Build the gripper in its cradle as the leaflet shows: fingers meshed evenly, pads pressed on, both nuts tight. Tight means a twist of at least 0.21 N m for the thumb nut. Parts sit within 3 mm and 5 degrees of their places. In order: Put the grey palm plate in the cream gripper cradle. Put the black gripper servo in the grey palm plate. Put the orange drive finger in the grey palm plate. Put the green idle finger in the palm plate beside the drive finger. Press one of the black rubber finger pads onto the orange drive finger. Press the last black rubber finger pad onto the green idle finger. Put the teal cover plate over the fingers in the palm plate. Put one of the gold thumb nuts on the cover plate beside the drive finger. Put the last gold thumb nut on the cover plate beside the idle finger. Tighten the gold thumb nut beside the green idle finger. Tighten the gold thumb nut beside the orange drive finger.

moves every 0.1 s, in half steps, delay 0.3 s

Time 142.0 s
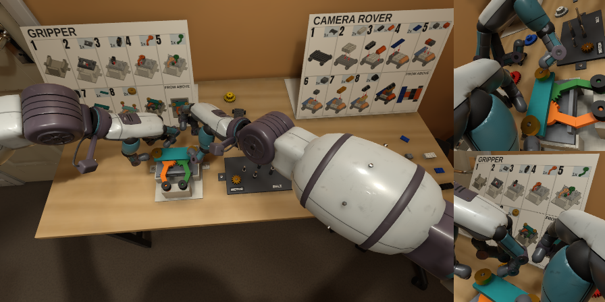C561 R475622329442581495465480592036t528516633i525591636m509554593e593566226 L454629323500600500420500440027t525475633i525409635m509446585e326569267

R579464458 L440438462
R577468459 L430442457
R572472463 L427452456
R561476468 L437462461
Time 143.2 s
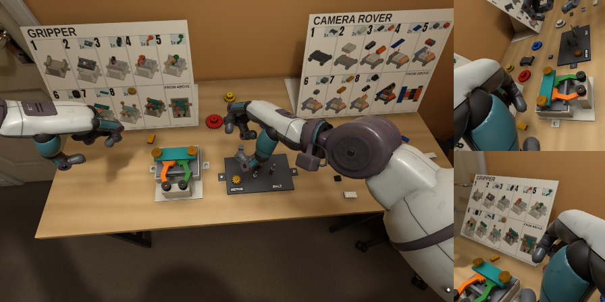C561 R505605315442581496465480592027t524525634i525591636m509554593e607571197 L432605309500600500420500440026t525474633i525410635m509446592e305559249

R499500498 L501500497
hold
hold
R500498500
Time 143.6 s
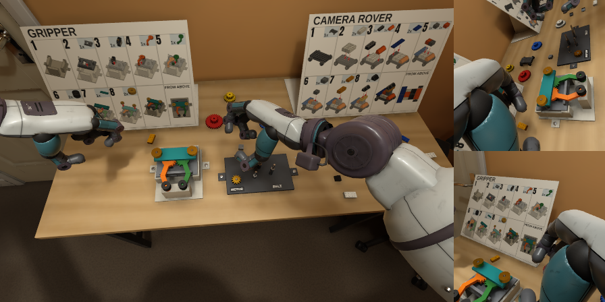C561 R505605314442581496465480592027t524525634i525591636m509554593e607570197 L432604308500600500420500440026t525474633i525410635m509446592e305559249

hold
hold
hold
hold
hold
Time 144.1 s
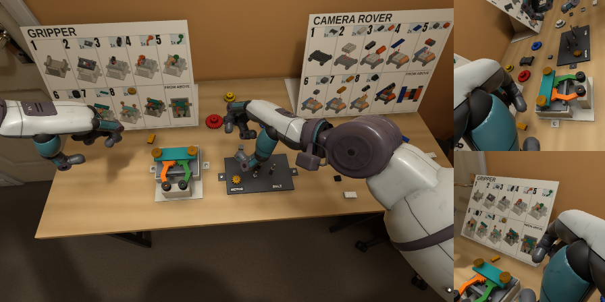C561 R505604314442581496465480592027t524525634i525591636m509554593e607570197 L432604308500600500420500440026t525474633i525410635m509446592e305559249

hold
hold
hold
hold
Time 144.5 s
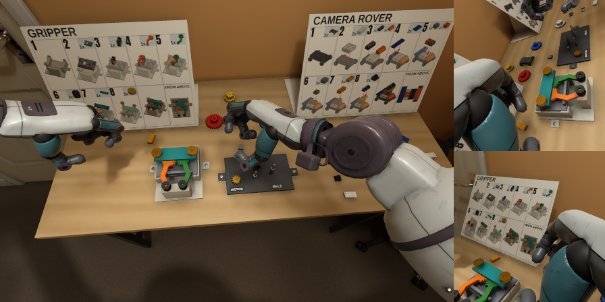C561 R505604314442581496465480592027t524525634i525591636m509554593e607570197 L432604308500600500420500440026t525474633i525410635m509446592e305559249

hold
hold
hold
hold
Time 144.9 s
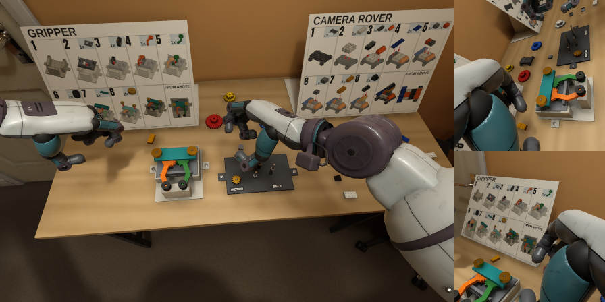C561 R505604314442581496465480592027t524525634i525591636m509554593e607570197 L432604308500600500420500440026t525474633i525410635m509446592e305559249

done
